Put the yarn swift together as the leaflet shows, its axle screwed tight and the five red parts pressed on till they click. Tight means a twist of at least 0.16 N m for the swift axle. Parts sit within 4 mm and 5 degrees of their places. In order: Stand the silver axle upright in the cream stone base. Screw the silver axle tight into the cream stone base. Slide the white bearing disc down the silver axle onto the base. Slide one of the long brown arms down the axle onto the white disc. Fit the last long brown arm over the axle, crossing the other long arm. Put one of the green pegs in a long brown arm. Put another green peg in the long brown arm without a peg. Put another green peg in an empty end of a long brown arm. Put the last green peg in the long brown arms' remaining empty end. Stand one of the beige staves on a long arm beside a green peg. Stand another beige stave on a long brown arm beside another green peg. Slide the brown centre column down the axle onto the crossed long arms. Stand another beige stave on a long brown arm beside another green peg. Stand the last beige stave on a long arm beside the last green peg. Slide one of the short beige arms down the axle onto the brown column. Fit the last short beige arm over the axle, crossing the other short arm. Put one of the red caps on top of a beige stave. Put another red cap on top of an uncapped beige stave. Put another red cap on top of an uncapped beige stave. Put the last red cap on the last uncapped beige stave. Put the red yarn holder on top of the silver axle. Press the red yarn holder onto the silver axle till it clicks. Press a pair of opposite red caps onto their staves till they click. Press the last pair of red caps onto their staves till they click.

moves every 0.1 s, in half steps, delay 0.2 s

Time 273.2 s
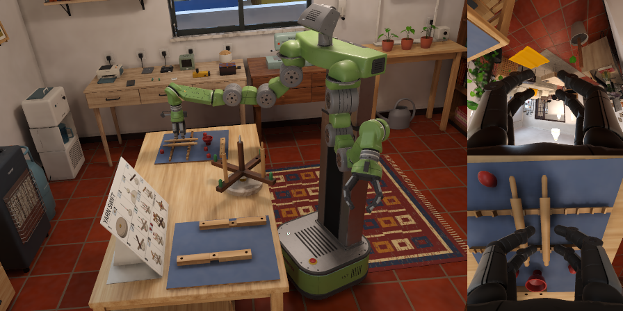C530 R411741740500600500502500600030t518477646i518523647m482523647r482477647e487687735 L586697501470570435590499457037t519527646i518474646m482474646r482526647e602709597

R499518504
R501526506
R499530504
R499530504
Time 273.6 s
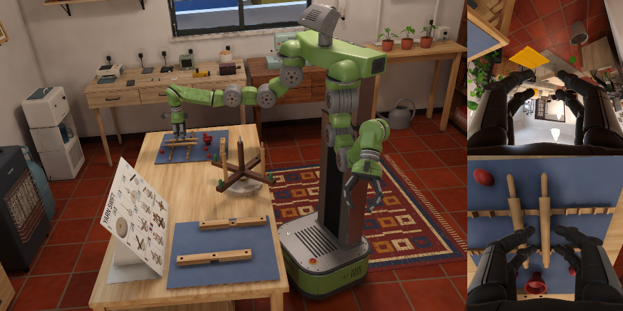C530 R411744740500600500502500600030t518477646i518523647m482523647r482477647e487689735 L586697501470570435590499457037t519527646i518474646m482474646r482526647e602709597

R500524503
R499516504
hold
hold
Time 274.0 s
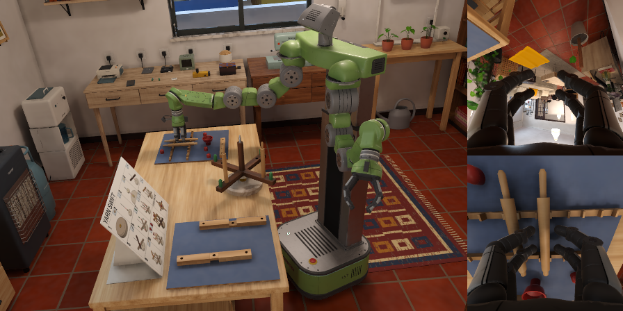C530 R411749740500600500502500600030t518477646i518523647m482523647r482477647e487691735 L586697501470570435590499457037t519527646i518474646m482474646r482526647e602709597

hold
R500500500
hold
hold
hold
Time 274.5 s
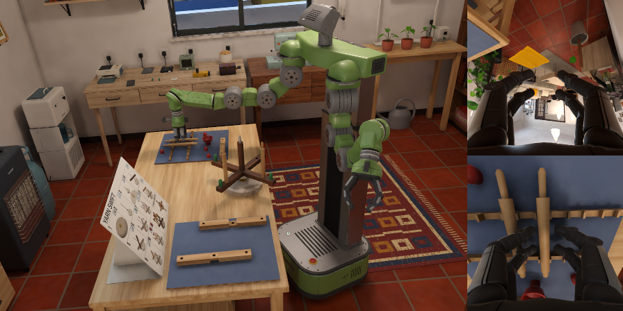C530 R411748740500600500502500600030t518477646i518523647m482523647r482477647e487691735 L586697501470570435590499457037t519527646i518474646m482474646r482526647e602709597

Rt500505500i500494500m500494500r500506500
Rt500510500i500489500m500489500r500512500
Ri500492500m500492500r500508500
Rt500504499i500493498m500493498r500508498
Rt500508496i500486494m500486494r500514493
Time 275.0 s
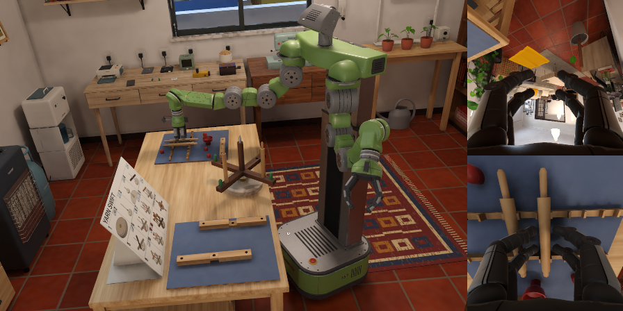C530 R411749740500600500502500600016t518484646i518516647m482516647r482484647e487691735 L586697501470570435590499457037t519527646i518474646m482474646r482526647e602709597

Rt500514493i500478489m500478489r500522489
Rr500522489
Ri500479490
hold
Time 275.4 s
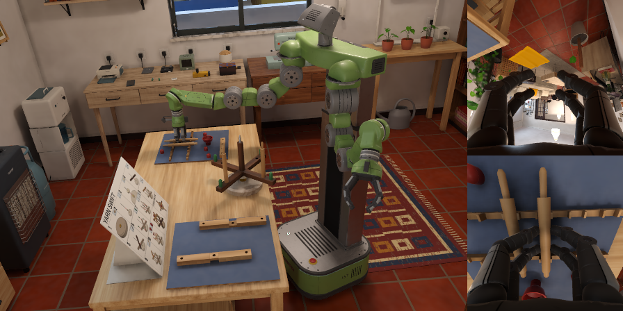C530 R411749740500600500502500600012t518486645i518514646m482514646r482486646e487691735 L586697501470570435590499457037t519527646i518474646m482474646r482526647e602709597

Rr500521490
hold
R499494502
R498482503
R498470503
R500464503
R500470503
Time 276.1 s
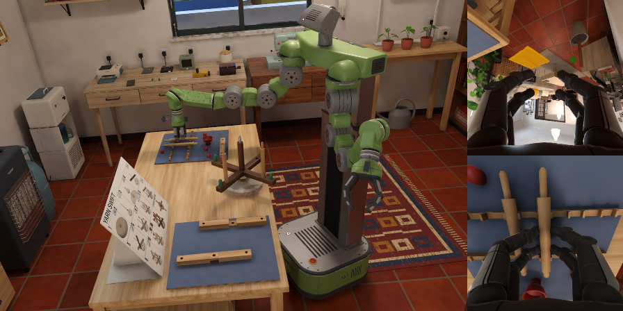C530 R411746740500600500502500600012t518486645i518514646m482514646r482486646e487689735 L586697501470570435590499457037t519527646i518474646m482474646r482526647e602709597

R500486503
R499498502498500499500
hold
hold
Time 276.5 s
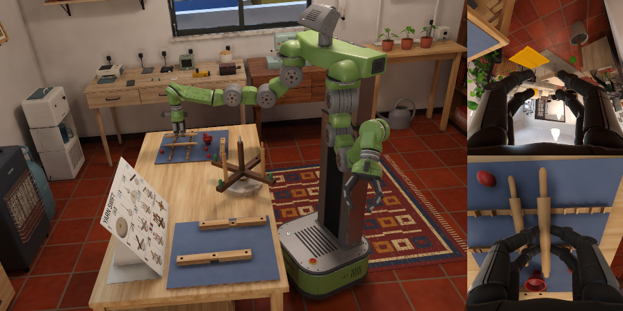C530 R411741740500600500502500600012t518486645i518514646m482514646r482486646e487687735 L586697501470570435590499457037t519527646i518474646m482474646r482526647e602709597

R502484501499500502500
R504462498499500504500
R516444482497500515500
R532440462492498524500
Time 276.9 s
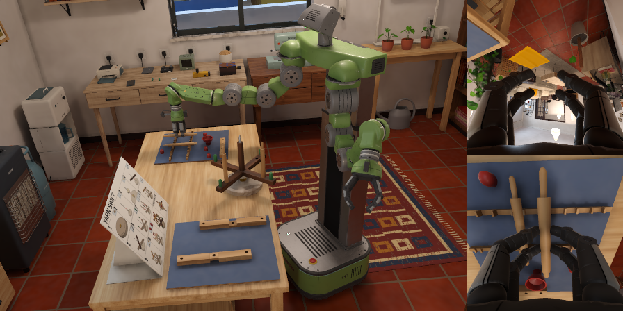C530 R411738740500600499502501600012t518486645i518514646m482514646r482486646e488686735 L586697501470570435590499457037t519527646i518474646m482474646r482526647e602709597

R548452436491498533500
R558464419490498537500
R569476404490496542500
R575482396488494543500
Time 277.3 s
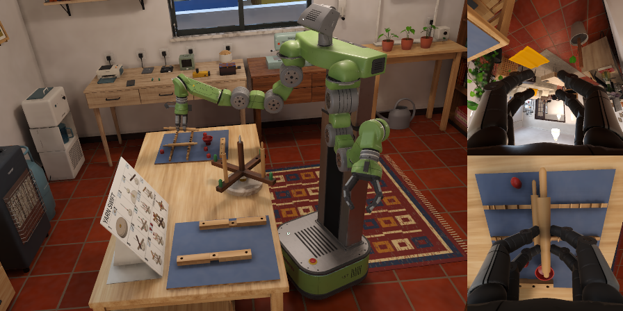C530 R418727730480598495500505600012t518486645i518514646m482514646r482486646e504698731 L586697501470570435590499457037t519527646i518474646m482474646r482526647e602709597

R577484393487490545500
R574484393488486548500
R573480395487482549500
R575474396487478549500
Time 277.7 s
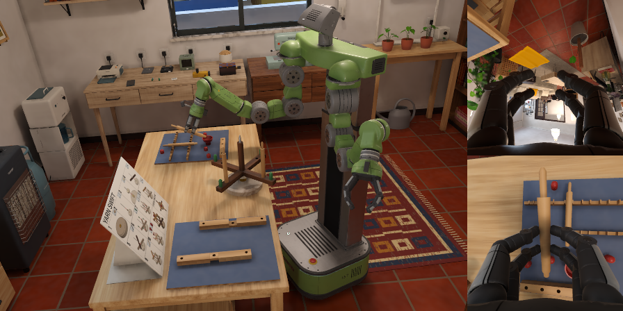C530 R432722708449585487492511599012t518486645i518514646m482514646r482486646e529717724 L586697501470570435590499457037t519527646i518474646m482474646r482526647e602709597

R575466399487476549500
R574462401485474548500
R572456404485474548500
R571452405485474548500
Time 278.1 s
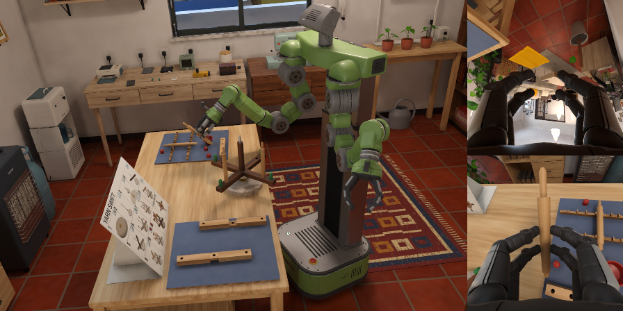C530 R447715686426561472473512596012t518486645i518514646m482514646r482486646e550729724 L586697501470570435590499457037t519527646i518474646m482474646r482526647e602709597

R572452404484476550500
R572458404482478549500
R566476412483480547500
R557496425485482541500
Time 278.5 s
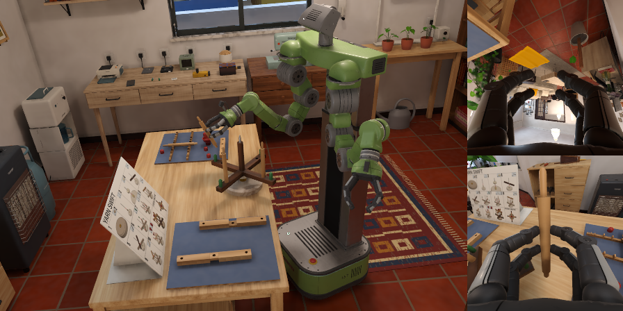C530 R461704665416530454455509589012t518486645i518514646m482514646r482486646e564735730 L586697501470570435590499457037t519527646i518474646m482474646r482526647e602709597

R540522448488486533500
R525544469491490523500
R511554488495492514500
R502550497
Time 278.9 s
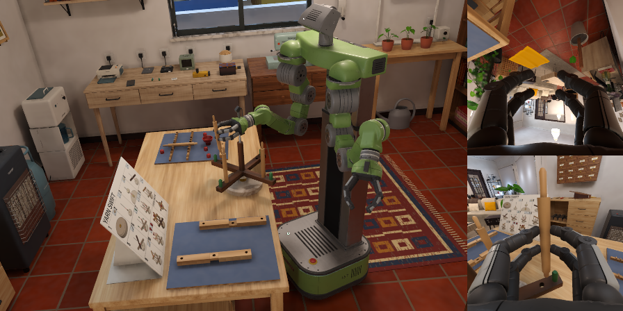C530 R471703650417504445445502583012t518486645i518514646m482514646r482486646e570738737 L586697501470570435590499457037t519527646i518474646m482474646r482526647e602709597

R499534502
R499514504
hold
hold
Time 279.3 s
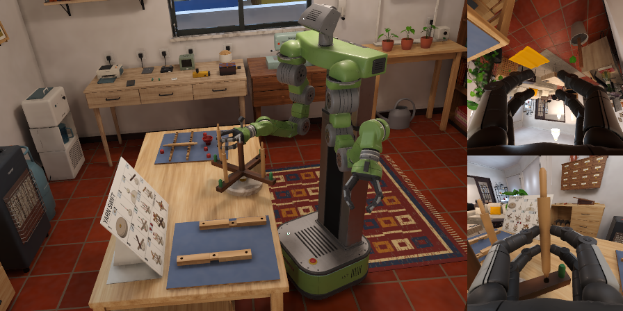C530 R471712649418500443443501582012t518486645i518514646m482514646r482486646e572739740 L586697501470570435590499457037t519527646i518474646m482474646r482526647e602709597

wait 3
R498502506
hold
hold
R501510506
R503518507
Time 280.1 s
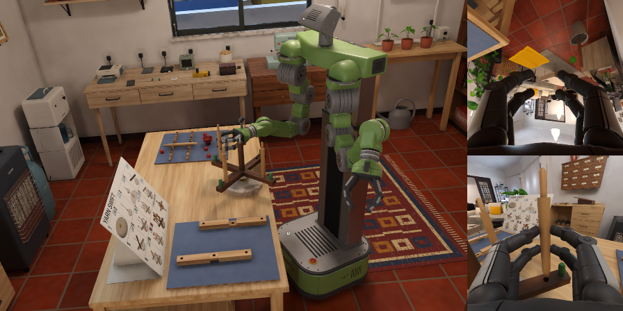C530 R471712649418500443443501582012t518486645i518514646m482514646r482486646e572739740 L586697501470570435590499457037t519527646i518474646m482474646r482526647e602709597

R501522506
R499522504
hold
hold
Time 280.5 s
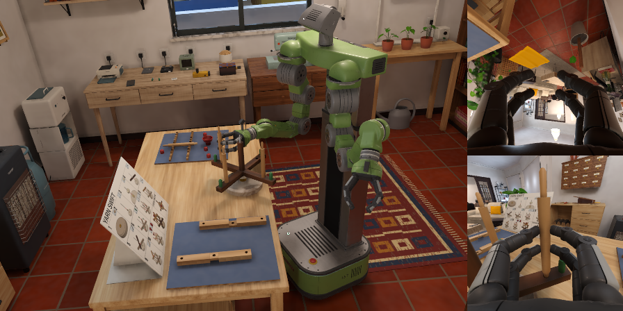C530 R472716649418500443443501582012t518486645i518514646m482514646r482486646e573739741 L586697501470570435590499457037t519527646i518474646m482474646r482526647e602709597

hold
R499508504
R499516504
R499518504
R499516504
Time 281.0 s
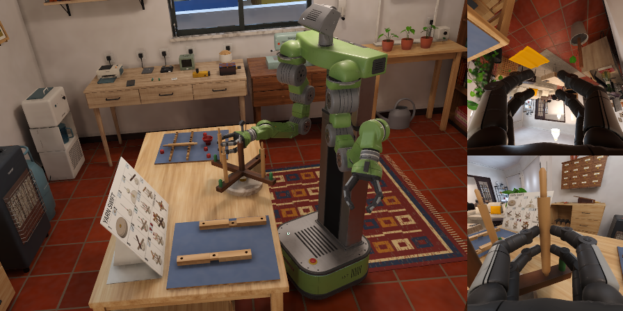C530 R472717649418500443443502582012t518486645i518514646m482514646r482486646e574739741 L586697501470570435590499457037t519527646i518474646m482474646r482526647e602709597

R499510504
hold
hold
Rt500508497i500488495m500488495r500512495
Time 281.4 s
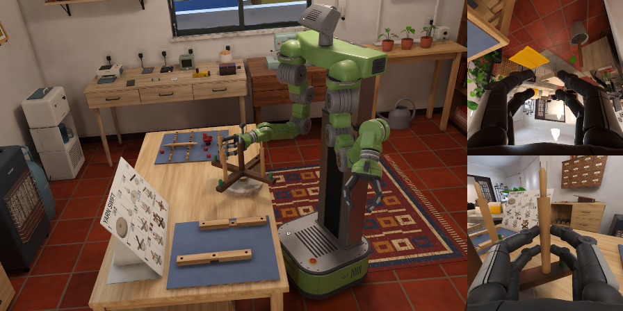C530 R472719649418500443443501582012t518486645i518514646m482514646r482486646e574739742 L586697501470570435590499457037t519527646i518474646m482474646r482526647e602709597

Rt500501500i500499500m500499500r500501500
Rt500499500i500501500m500501500r500499500
Rt500498500i500501500m500501500r500499500
Rt500498500i500501500m500501500r500498500
Rt500498500i500502500m500502500r500498500
Rt500495500i500506500m500506500r500494500
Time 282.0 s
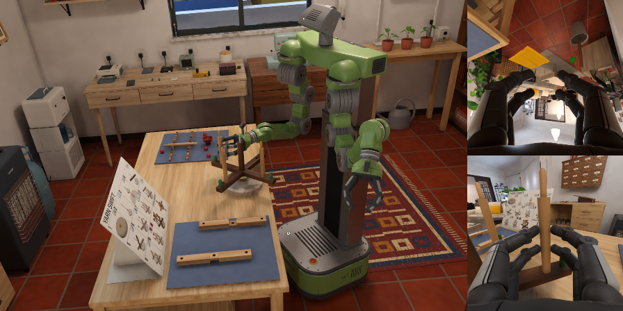C530 R472719649418500443443501582017t518483646i518516646m482517646r482484646e574739742 L586697501470570435590499457037t519527646i518474646m482474646r482526647e602709597

Rr500494500
Rt500496500
Ri500502500
R507502510
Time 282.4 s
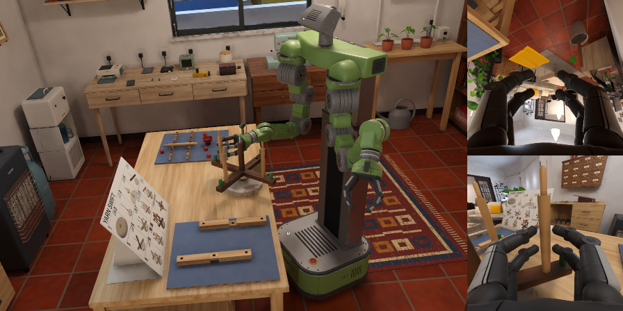C530 R472719649418500443443501582027t518478646i518522646m482522646r482478646e574739742 L586697501470570435590499457037t519527646i518474646m482474646r482526647e602709597

R524502522i500501500
R537500534500502497500
R544498544501502496500
R531498552503504490500
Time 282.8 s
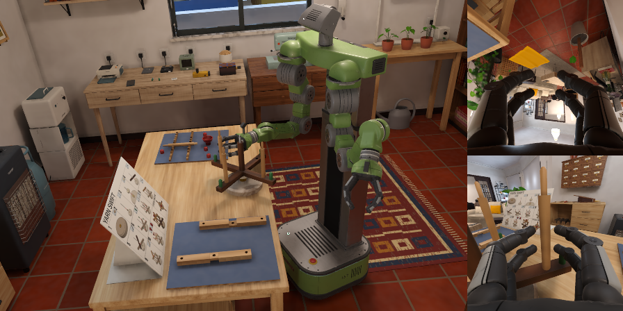C530 R475719651418500443443501582029t518477646i518523646m482523646r482477646e577738746 L586697501470570435590499457037t519527646i518474646m482474646r482526647e602709597

R502496558505510479500
R462494564508516469500
R425496567510520458500
R402498565512520452500
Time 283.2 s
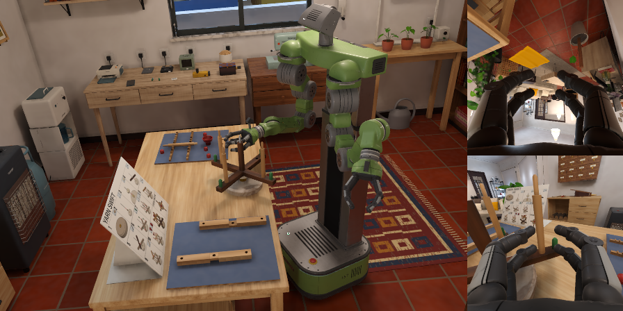C530 R480718662416511447448506585030t518477646i518523646m482523646r482477646e582734749 L586697501470570435590499457037t519527646i518474646m482474646r482526647e602709597

R390498564513520451500
R385504568516520450500
R386510573518520451500
R391516579519518450500
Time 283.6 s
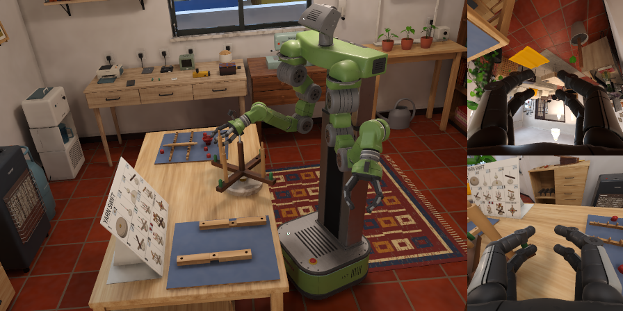C530 R459718674418542461463513592030t518477646i518523646m482523646r482477646e564734729 L586697500470570435590499457037t519527646i518474646m482474646r482526647e602709597

R398524587522518449500
R405526594522518449500
R413524600522518449500
R418518604520516448500
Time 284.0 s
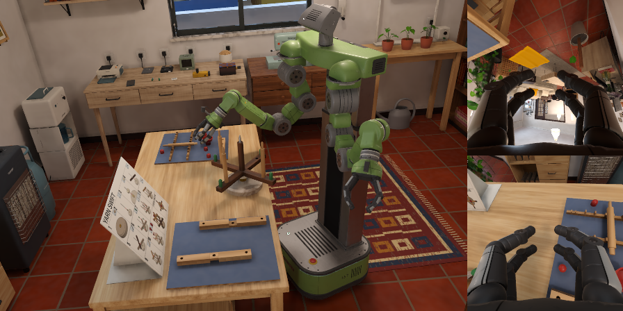C530 R438723691435573478478510597030t518477646i518523646m482523646r482477646e535723722 L586697501470570435590499457037t519527646i518474646m482474646r482526647e602709597

R424512603516516447500
R427510598513516448500
R435516587509514453500
R443522575506512457500
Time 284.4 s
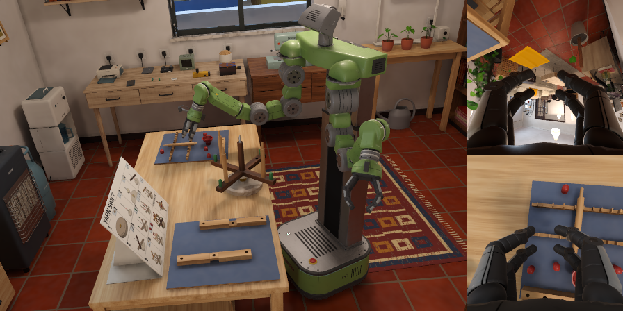C530 R422727712465594493492505600030t518477646i518523646m482523646r482477646e508702725 L586697501470570435590499457037t519527646i518474646m482474646r482526647e602709597

R455534559506510465500
R470552542505508472500
R483562527506504482500
R492556511
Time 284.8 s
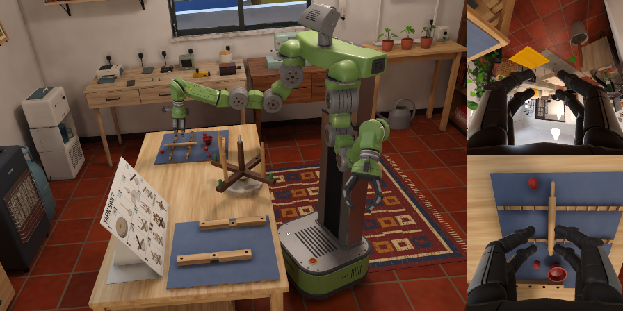C530 R412732726495600498501502600030t518477646i518523646m482523646r482477646e489685730 L586697501470570435590499457037t519527646i518474646m482474646r482526647e602709597

R498540503
R500522500
hold
R499504502500500500500
